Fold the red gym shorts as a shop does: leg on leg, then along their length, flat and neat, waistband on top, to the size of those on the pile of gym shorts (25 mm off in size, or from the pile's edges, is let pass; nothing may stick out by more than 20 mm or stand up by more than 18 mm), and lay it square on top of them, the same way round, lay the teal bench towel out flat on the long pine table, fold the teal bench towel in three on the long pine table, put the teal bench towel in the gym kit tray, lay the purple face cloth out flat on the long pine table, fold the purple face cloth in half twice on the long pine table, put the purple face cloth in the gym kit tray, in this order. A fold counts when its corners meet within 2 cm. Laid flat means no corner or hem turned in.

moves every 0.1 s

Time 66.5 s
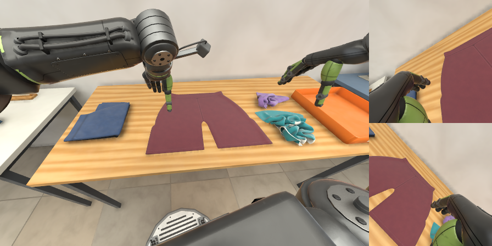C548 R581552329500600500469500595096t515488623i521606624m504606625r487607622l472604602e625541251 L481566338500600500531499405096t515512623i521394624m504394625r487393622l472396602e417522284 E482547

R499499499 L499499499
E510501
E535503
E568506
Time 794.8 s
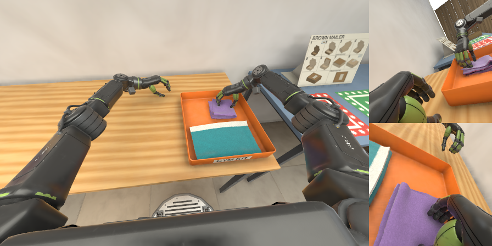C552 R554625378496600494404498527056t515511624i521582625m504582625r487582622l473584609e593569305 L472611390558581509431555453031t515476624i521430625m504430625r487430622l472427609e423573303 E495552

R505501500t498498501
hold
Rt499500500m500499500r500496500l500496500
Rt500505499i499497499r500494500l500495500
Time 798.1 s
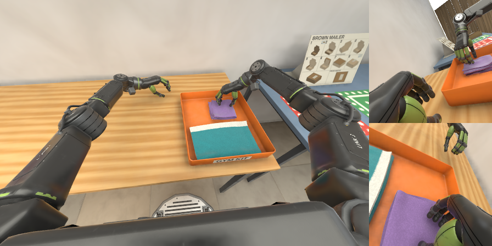C552 R552620375504600491404506527048t515515624i521578625m504579625r487575622l473577609e595565304 L472611390558581508431555453031t515476624i521430625m504430625r487430622l472427609e423573303 E495552

R499491499501500501500r500510500l500508500
Rl499505500
hold
Rl500502500
R499498499
R500499499
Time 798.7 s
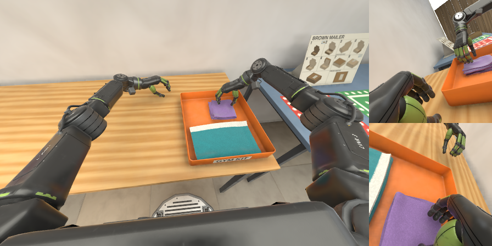C552 R552619376503600492404505527054t515512624i521581625m504581625r487582622l472584609e596565303 L471611390558581508431555453031t515476624i521430625m504430625r487430622l472427609e423573303 E495552

R502501500
R504504501500500499500
R505505501
R505506500499500499500
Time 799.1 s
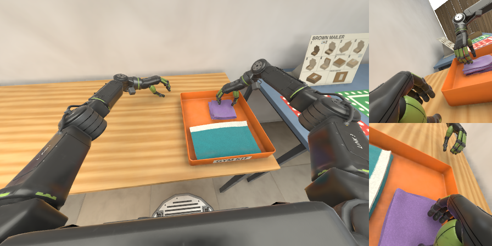C552 R554621376504600492404506527054t515512624i521581625m504581625r487582622l473584609e595566304 L471611390558581508431555453031t515476624i521430625m504430625r487430622l472427609e423573303 E495552

R503506500
R501505500500500499500
R500505499
R499504498
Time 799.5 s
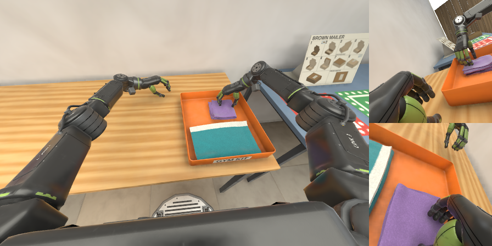C552 R555624377504600491404507527054t515512624i521581625m504581625r487582622l473584609e594567304 L472611390558581508431555453031t515476624i521430625m504430625r487430622l472427609e423573303 E495552

R499503499
R499502499
hold
hold
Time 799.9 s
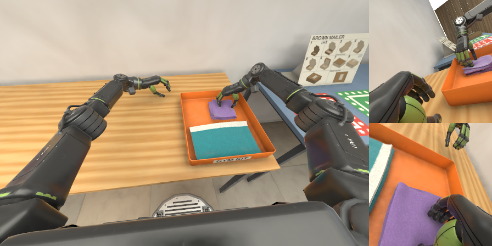C552 R555625377504600492404506528054t515512624i521581625m504581625r487582622l473584609e593567305 L471611390558581509431555453031t515476624i521430625m504430625r487430622l472427609e423573303 E495552

R498499498
R497499498
R495500498m500501501
R494500499
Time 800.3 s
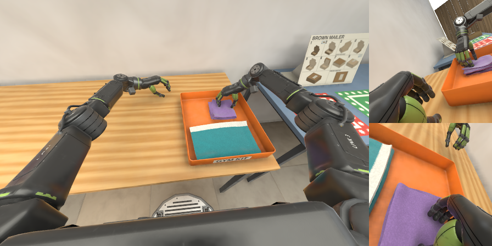C552 R554625377504600492404507528053t515512624i521581625m504580625r487582622l473584609e593567304 L471611390558581508431555453031t515476624i521430625m504430625r487430622l472427609e423573303 E495552

R493499498i501501501
R493499498
R493499498m500503500
R493499498
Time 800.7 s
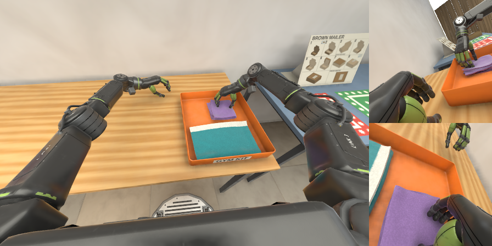C552 R551625377504600492404507528053t515512624i521580626m504580625r487581622l473584609e593568305 L471611390558581508431555453031t515476624i521430625m504430625r487430622l472427609e423573303 E495552

R493499498i500502500
R493500498
R493500498m500503501r501501499
R494499499
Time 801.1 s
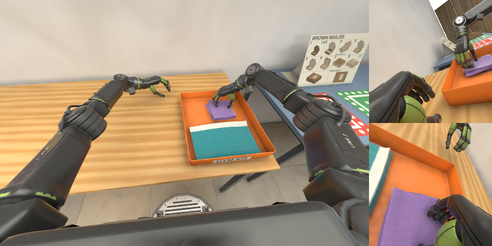C552 R549625376504600492404507528054t515512624i521580626m504581625r488581621l473584609e592568305 L471611390558581508431555453031t515476624i521430625m504430625r487430622l472427609e423573303 E495552

R494499499i500502499
R495499499i500503499r500501500
hold
Rr499501501
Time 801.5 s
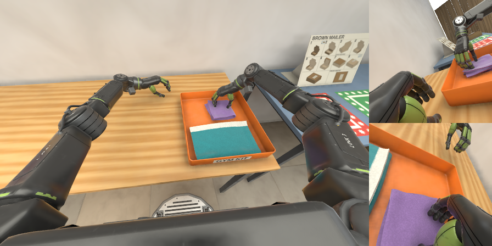C552 R548625376504600492404507528055t515512624i521582625m504581625r487582622l473584609e592568305 L471611390558581508431555453031t515476624i521430625m504430625r487430622l472427609e423573303 E495552

Rt499500500
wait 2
R498497498
R499495498500499501500i500500501
R499493499
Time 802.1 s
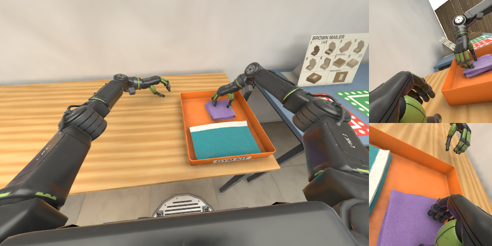C552 R548624376503600492404506527056t514512624i521583625m504582626r487583622l473584609e592568305 L471611390558581508431555453031t515476624i521430625m504430625r487430622l472427609e423573303 E495552

R499493499501500502500t501500500r500499500
R499492499i500499500
R501493498m500499499
R500495499500500501500m500498499
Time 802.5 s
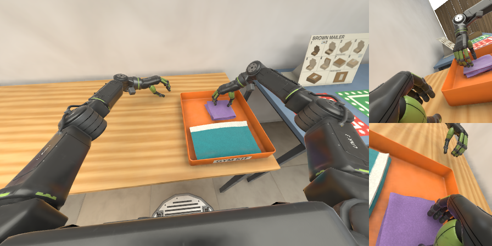C552 R548622376502600492404504527056t515512624i521582626m504583625r487582622l473584609e593567305 L472611390558581508431555453031t515476624i521430625m504430625r487430622l472427609e423573303 E495552

hold
Rm500499500
hold
Rt500498500i500502500m500502500r500503500l500502500
R497498498500498499500
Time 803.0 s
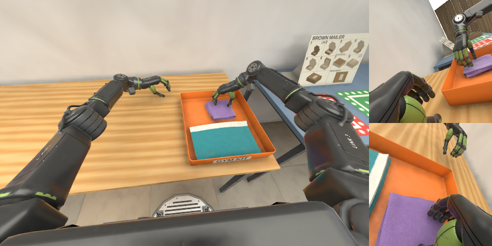C552 R548622376501600492404503527056t515511624i521582626m504582625r487583622l472585609e593567305 L471611390558581508431555453031t515476624i521430625m504430625r487430622l472427609e423573303 E495552

R495497498500495499500t500495500i500505500m500506500r500506500l500505500
R492497498501493499500
R491497498500492500500t500495500i500505500m500505500r500505500l500504499
R491497497500491499500t500494500i500505500m500505500r500505500l500504499
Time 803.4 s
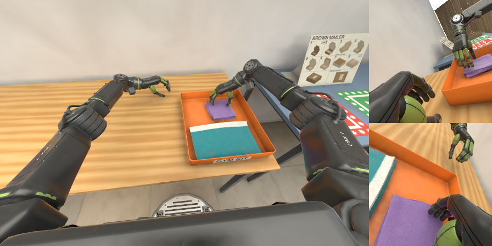C552 R545621376503600492401504516067t515506624i521588626m504588625r487589622l473589609e590567307 L471611390558581508431555453031t515476624i521430625m504430625r487430622l472427609e423573303 E495552

R492498498500490499500t500494500i500505500m500505500r500505500l500504498
R492499498500490499500t500493500i500507500m500506500r500506500l500507497
R492498498500490499500t500495500m500505500r500505500l499506497e484495509
R493498498500491499500t500494500i500506500m500506500r500506500l499506497
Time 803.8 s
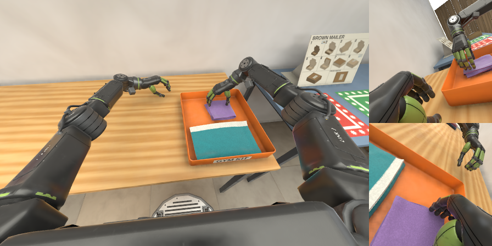C552 R542621376506600493400506501081t515499624i521595626m504595625r487596622l473592608e585566310 L472611390558581508431555453031t515476624i521430625m504430625r487430622l472427609e423573303 E495552

R494499498500492499500l499506497
R496506498l499506497
R497511498
R498509498
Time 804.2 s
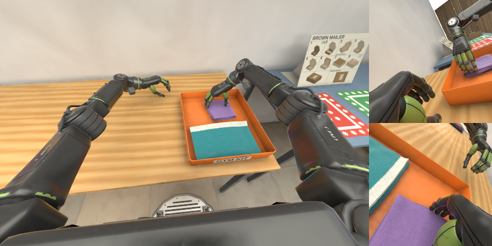C552 R541624375507600493400506496088t515495624i521598626m504598625r487599622l473595607e581566311 L472611390558581508431555453031t515476624i521430625m504430625r487430622l472427609e423573303 E495552

hold
hold
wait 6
R500500498
R500502499
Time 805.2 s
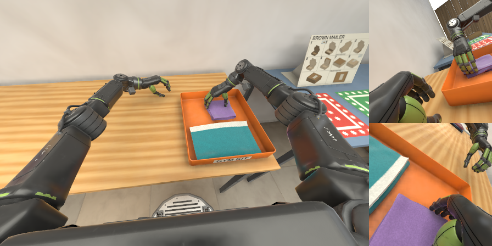C552 R541625375506600493400506496088t515495624i521598626m504598625r487599622l473595607e581567311 L472611390558581508431555453031t515476624i521430625m504430625r487430622l472427609e423573303 E495552

R499504499500500499500
R499504498
R499503498
R500502498501500499500
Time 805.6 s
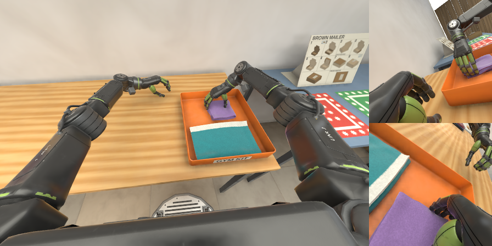C552 R540626375507599493400507496088t515495624i521598626m504598625r487599622l473595607e580568311 L472611390558581508431555453031t515476624i521430625m504430625r487430622l472427609e423573303 E495552

hold
hold
R500500499
hold
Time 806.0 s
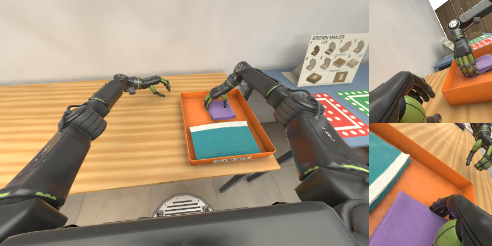C552 R540627375508599494400508496088t515495624i521598626m504598625r487599622l473595607e581568311 L472611390558581508431555453031t515476624i521430625m504430625r487430622l472427609e423573303 E495552

hold
R501500499
hold
R502500499
R503500499500501500500t500502501i500501500r500497500l499501499
R503500500t500501500i500499499m500499500r500499500l499503499
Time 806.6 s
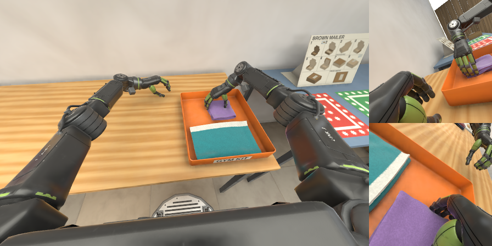C552 R541627376508599494400508497087t515497625i521599626m504599625r487598622l473594607e580568311 L472611390558581509431555453031t515476624i521430625m504430625r487430622l472427609e423573303 E495552

R504500500500501500500i499500500r500497500l499502499
R504500499500501500500t500504500i500498500m500498500r500496500l500501500
R504500499t499509501i500495501m500496500r500495500l500498501
R503500500500501501500t499506501i500496501
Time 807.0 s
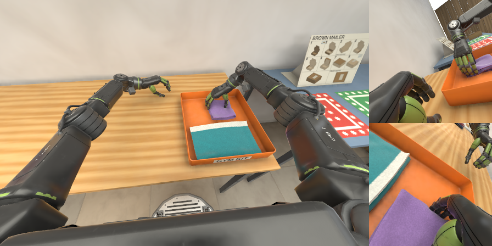C552 R542627376508599493400508498080t516501625i521596626m504597625r487594622l472595607e581568311 L472611390558581508431555453031t515476624i521430625m504430625r487430622l472427609e423573303 E495552

R503499500500501501500t499503500r500497500l500497501
R502500499t499500500
R502500499500501500500t499499499
Rt499498499i500500499r500499500
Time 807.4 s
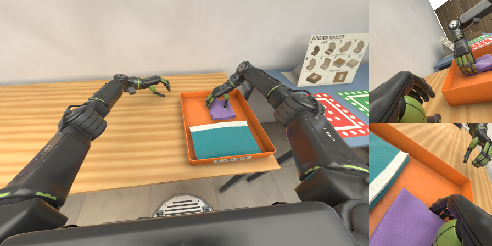C552 R543627376507599493400507499077t516503625i521595626m504595625r487592622l472593608e581568311 L472611390558581509431555453031t515476624i521430625m504430625r487430622l472427609e423573303 E495552

Rt499497499
Rt499498499m500499500r500498500l500499501
Rt499499500i500499500m500498500r500497500l500498501
Rr500497500
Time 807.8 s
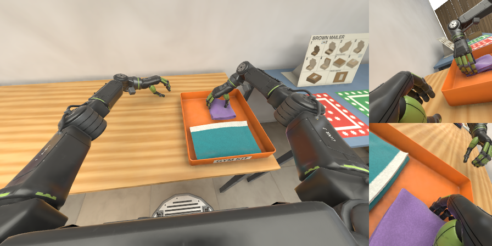C552 R543627376507599493400507499077t516503624i521595625m504594625r487590622l472591608e581568311 L472611390558581508431555453031t515476624i521430625m504430625r487430622l472427609e423573303 E495552

R501499499t499498500m500499500r500499500l501500500
R502499499500501501500t499496500i500501500m500501500r500504500l500504499
R503499499t499495500m500502501r500507500l500506498
R503500499501501501500r500505500
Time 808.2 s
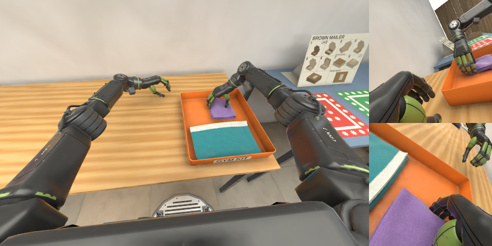C552 R544626377506600493400506500080t516501625i521596625m504595625r487595622l472595607e581568311 L472611390558581508431555453031t515476624i521430625m504430625r487430622l472427609e423573303 E495552

R503499499501501501500l500503499
R503499499500501502500t499498500r500497500l500498501
R503499499t499503500i500497500m500499499r500495500l500496502
R503499499500501501500t500508501i500495501m500497500
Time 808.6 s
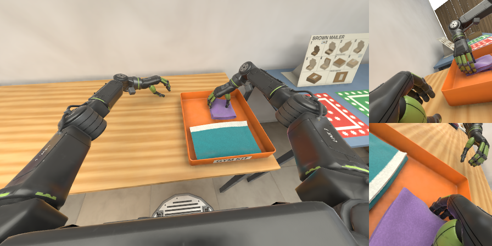C552 R545626377505600493400505502078t515502625i521594625m504595625r487592622l472594608e582568311 L472611390558581508431555453031t515476624i521430625m504430625r487430622l472427609e423573303 E495552

R503499499500501501500t500514500i500492501m500496500
R502499499500501502500i500493501m500496500r500498500l500498501
R501499499t500509500i500496500
R500499499500501501500t500505500m500497500r500496500l500497501
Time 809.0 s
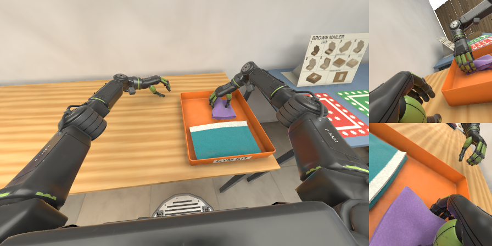C552 R546626377503600493400504503064t516510625i521587626m504591625r487590622l472591609e582568310 L471611390558581509431555453031t515476624i521430625m504430625r487430622l472427609e423573303 E495552

Rt499502499r500496500l500496501
Rt499500499r500496500
Rt499499499r500497500l500498500
Rm500498500r500496500l500497500
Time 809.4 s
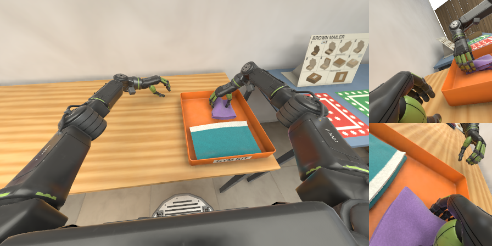C552 R546626377503600493400503504065t516509624i521587626m504589626r488585622l472587609e583568310 L472611390558581508431555453031t515476624i521430625m504430625r487430622l472427609e423573303 E495552

Ri500499499r500497500l500499500
Rt499498500i500501499m500500499r500501500l500501500
R500499499t499495501i500504500m500503500r500507500l500504499
R501499499501499501500t499490500i500509500m500508500r500513500l501508498
R503499499t499493500i500504500m500504500r500507500l501505499
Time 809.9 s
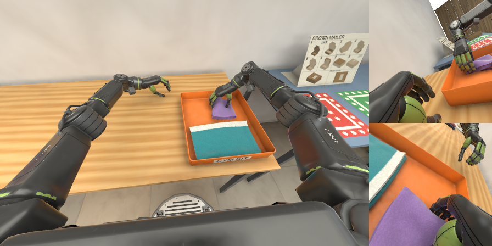C552 R546626377502600493400503503071t516506625i521591626m504591625r487590622l472590609e583568310 L472611390558581508431555453031t515476624i521430625m504430625r487430622l472427609e423573303 E495552

Rt499488499i500506500m500506500r500508500l500506498
R503500498t499488499l499505498
Rt499488498
Rt500492498
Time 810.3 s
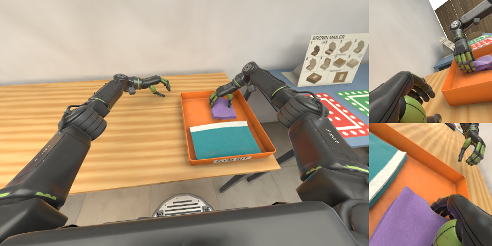C552 R547626377502600493400503503087t515496625i521597626m504597625r487598622l472597606e583568310 L472611390558581508431555453031t515476624i521430625m504430625r487430622l472427609e423573303 E495552

Rm500501500
Rt500503501i500499500m500499500r500494500l501496502
Rt500508502i500497500m500498500
R499497499t500507502i500498500
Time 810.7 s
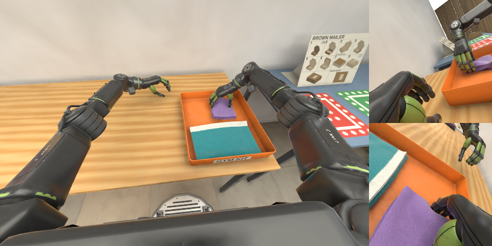C552 R547626377502600493400503503087t515495624i521596626m504596625r487594622l472595607e583568310 L472611390558581508431555453031t515476624i521430625m504430625r487430622l472427609e423573303 E495552

R498494498l500498501
R496493498t500503500i500501500
R496493498
R494492498
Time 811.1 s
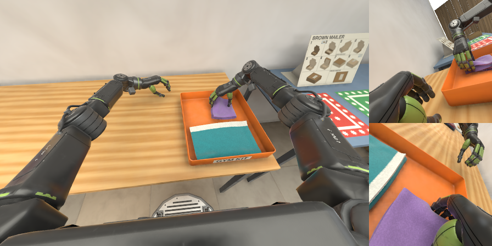C552 R546624377502600493400503503082t515499625i521596626m504595625r487592622l472593608e583568310 L471611390558581508431555453031t515476624i521430625m504430625r487430622l472427609e423573303 E495552

R494492498t500499500r500499500
R496491498r500498500l500499500
R498491498t500497500i500501500m500502500r500506500l500505498
R500491498
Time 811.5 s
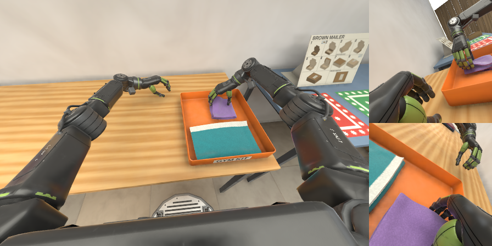C552 R545621377502600493400502503083t515498625i521596626m504595625r487592622l473593608e584567310 L472611390558581508431555453031t515476624i521430625m504430625r487430622l472427609e423573303 E495552

R501491497
R501490497
R501491496
R501492496
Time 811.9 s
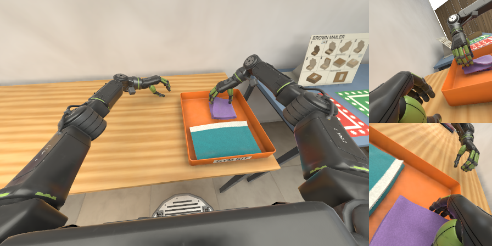C552 R545618376502600494400502503086t515496625i521597626m504597625r487598622l472598606e586565309 L471611390558581508431555453031t515476624i521430625m504430625r487430622l472427609e423573303 E495552

R501493497
hold
hold
hold
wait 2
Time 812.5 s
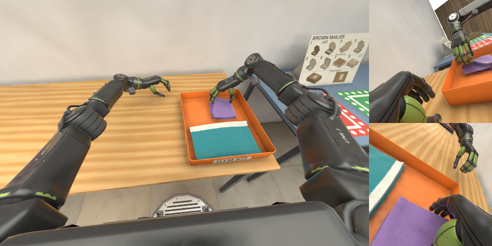C552 R546616376502600493400502503086t515496625i521597626m504597625r487598622l472598606e587565309 L472611390558581508431555453031t515476624i521430625m504430625r487430622l472427609e423573303 E495552

hold
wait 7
R496499498e497496503
R491500498
R489500498500500500500
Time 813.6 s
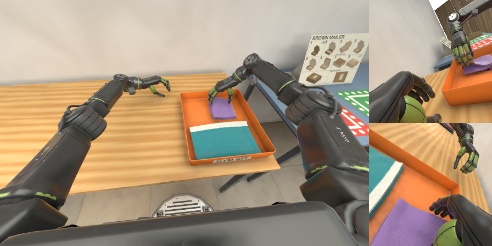C552 R544617376502600493400502503086t515496625i521597626m504597625r487598622l472598606e586564309 L471611390558581509431555453031t515476624i521430625m504430625r487430622l472427609e423573303 E495552

R489500497
R490496497
R491492496
R493487495
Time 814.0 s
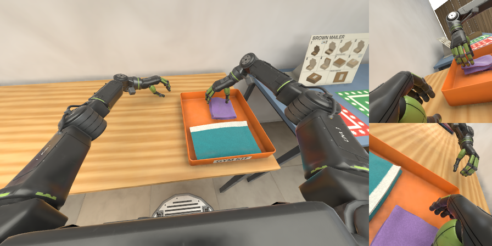C552 R540615375502600493400502503086t515496625i521597626m504597625r487598622l472598606e586564309 L472611390558581508431555453031t515476624i521430625m504430625r487430622l472427609e423573303 E495552

R496485495
R498485495
R500486495
R501486496
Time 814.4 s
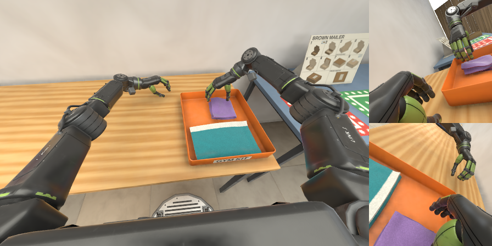C552 R539609373502600493400502503086t515496625i521597626m504597625r487598622l472598606e588562309 L471611390558581508431555453031t515476624i521430625m504430625r487430622l472427609e423573303 E495552

R503487497
R504488498
R504490498
R502494498
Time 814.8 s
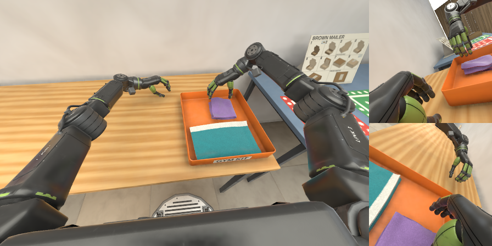C552 R541605373502600493400502503086t515496625i521597626m504597625r487598622l472598606e589560308 L471611390558581508431555453031t515476624i521430625m504430625r487430622l472427609e423573303 E495552

hold
hold
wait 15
R499498499500503500500t500499500i500501500
R499498498500507501500t500504501i500498500m500499500r500499500
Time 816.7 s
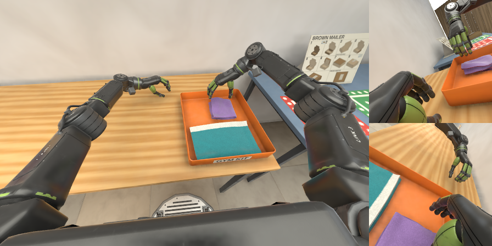C552 R541605373502600493400502505087t515496625i521598626m504597625r487598622l472598606e590560308 L471611390558581508431555453031t515476624i521430625m504430625r487430622l472427609e423573303 E495552

R500498498500510501500t500501500i500499500
R500498498500511500500t500504500i500498500l500499500
R499499498500511500500t500500499
R499499498500511501500t500502500i500498500m500498500r500499500
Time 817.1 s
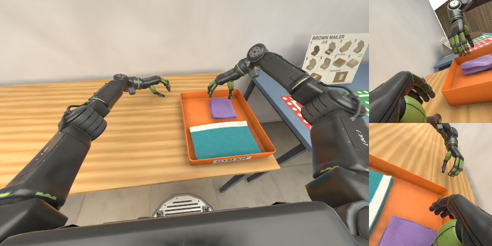C552 R541605373500600493402502520082t515499625i521596626m504596625r487597622l473597606e594561305 L471611390558581508431555453031t515476624i521430625m504430625r487430622l472427609e423573303 E495552

R499498498501512501500t500498500i500501500m499500500e511497493
R499498498501513501500t500504500i500498500m500498500r500498500l500500501
R499498498501513501500t500498500i500501500m500501500
R499499497500513501500t500503500i500498500m500499500l500499501
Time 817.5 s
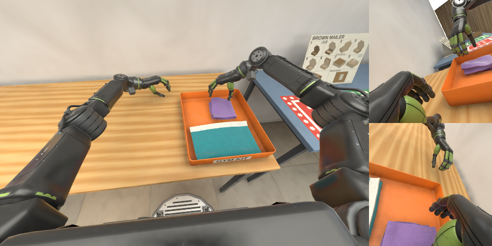C552 R541605373498600494407500538079t515501625i521594626m504595625r487595622l472597606e600560301 L472611390558581508431555453031t515476624i521430625m504430625r487430622l472427609e423573303 E495552

R499498498500514501500t500498500i500501500
R499499498501515501500t500505500i500498500m500498500r500499500l500499501
R499499498501515501500t500500499
R499499498500515501500t500503500r500498500l500499501
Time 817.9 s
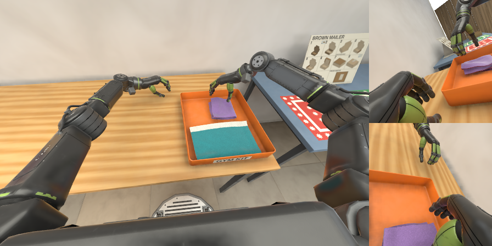C552 R540605372495600496418498557077t515502625i521594626m504594625r488595622l472595607e604559298 L471611390558581508431555453031t515476624i521430625m504430625r487430622l472427609e423573303 E495552

R498498498500516501500t500499500m500499500
R498498498501516501500t500504500i500498500m500498500r500498500l500498501
R498498498501516501500t500500499i500499500
R499499498501517501500t500503500m500499500
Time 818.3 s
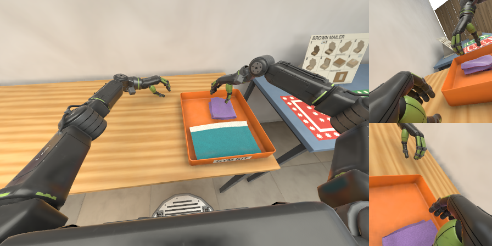C552 R540604372493600498434497575073t515504625i521592626m504592625r488593622l472593608e607558295 L471611390558581508431555453031t515476624i521430625m504430625r487430622l472427609e423573303 E495552

R499499498500518500500t500499500i500501500r500499500
R498499499501518500500r500498500l500499500
R498499499501517500500i500498500m500499500e500496500
R499500498501517500500t500501500i500497500m500498500 Le502499501
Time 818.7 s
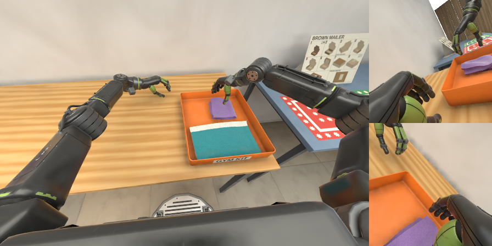C552 R540605372492600501456495589074t515503625i521592626m504592625r488591622l473592608e608557294 L471611390558581508431554453031t515476624i521430625m504430625r487430622l472427609e423573303 E495552

R499499498501518500500t500504500i500499500m500499500e498498502
R498501498500519500500t500501500i500498500m500498500r500499500l500499501
R497499499501518500500t500504500 L500497498500500500500
R498502498501518499500t500500499i500498500m500498500r500498500
